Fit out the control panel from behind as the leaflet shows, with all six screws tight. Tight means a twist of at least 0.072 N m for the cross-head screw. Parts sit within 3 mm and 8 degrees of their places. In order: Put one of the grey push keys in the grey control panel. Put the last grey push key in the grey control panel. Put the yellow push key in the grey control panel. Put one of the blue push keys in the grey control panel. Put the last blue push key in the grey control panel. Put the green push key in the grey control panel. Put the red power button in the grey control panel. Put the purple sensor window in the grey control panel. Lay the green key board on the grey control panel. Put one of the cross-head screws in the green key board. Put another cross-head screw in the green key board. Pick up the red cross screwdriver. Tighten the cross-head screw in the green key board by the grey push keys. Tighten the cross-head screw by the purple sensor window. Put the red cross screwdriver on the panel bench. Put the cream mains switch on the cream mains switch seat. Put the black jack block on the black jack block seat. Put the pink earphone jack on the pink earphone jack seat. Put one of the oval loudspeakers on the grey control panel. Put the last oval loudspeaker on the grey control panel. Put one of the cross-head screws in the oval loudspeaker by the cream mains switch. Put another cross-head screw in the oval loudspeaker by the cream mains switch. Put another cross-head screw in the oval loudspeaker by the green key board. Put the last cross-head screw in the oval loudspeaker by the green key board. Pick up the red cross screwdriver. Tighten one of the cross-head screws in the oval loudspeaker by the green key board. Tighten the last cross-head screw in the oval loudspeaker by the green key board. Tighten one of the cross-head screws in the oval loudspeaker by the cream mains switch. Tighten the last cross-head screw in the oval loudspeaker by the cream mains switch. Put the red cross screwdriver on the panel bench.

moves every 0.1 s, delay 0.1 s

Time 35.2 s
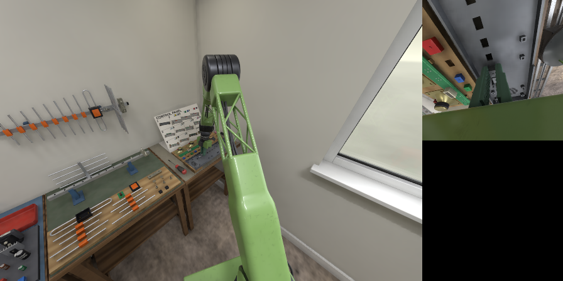C534 R481676450488598487571500429013e504522389

R501502500
R500500500
hold
hold
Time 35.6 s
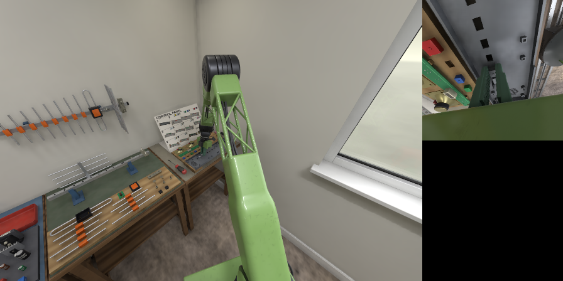C534 R481676451488598488571500429013e504523390

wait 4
R501501499
hold
R501502499
hold
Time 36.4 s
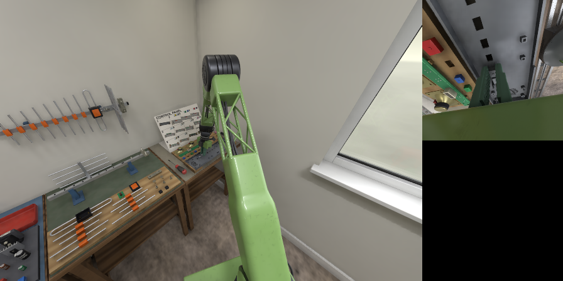C534 R481677451488598488571500429013e504523390

R500502499
hold
R501502500
hold
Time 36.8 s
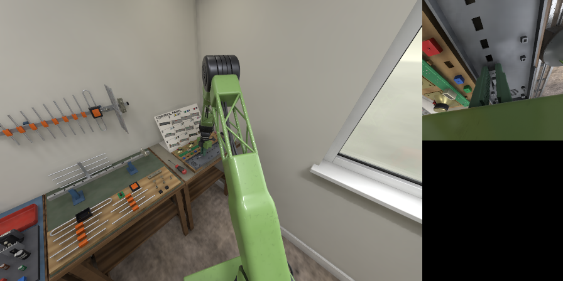C534 R481677451488598488571500429013e504523390

R501502499
R500502499
hold
hold
R500503499
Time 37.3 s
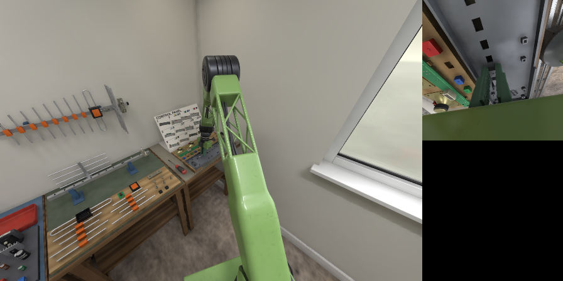C534 R481677451488598488571500429013e504523390

R500503500
hold
R500503500500501500500
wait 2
R500502500
R501502500
R501502499
R500502499
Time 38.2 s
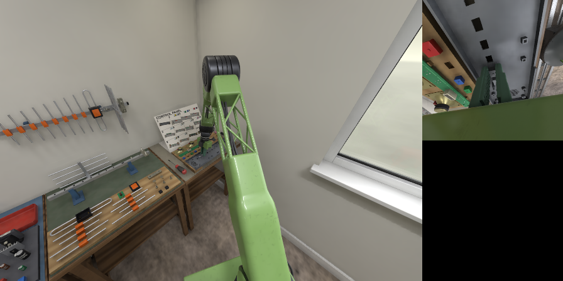C534 R481677451487598488570500429013e504523390

R499502499
hold
R499503500
R499503501
hold
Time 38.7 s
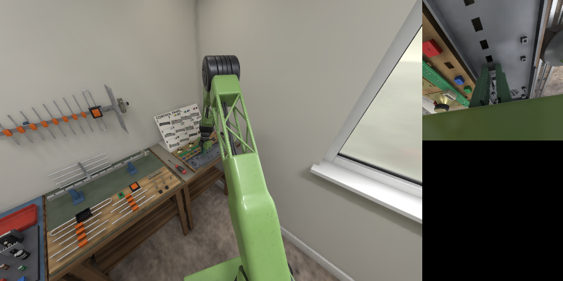C534 R480677451487598488570500429013e504523390

R500502501
R501502501
R502502501
R502503500
hold
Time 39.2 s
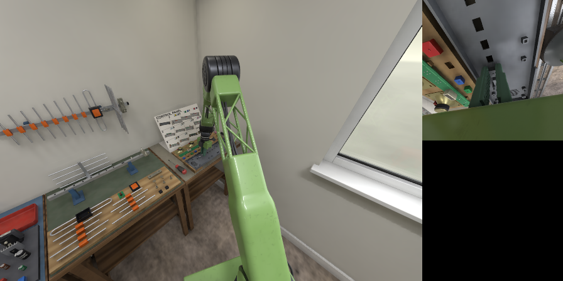C534 R481677451487598488570500429013e505523390

R503502499500500499500
hold
R503502498
R502503498
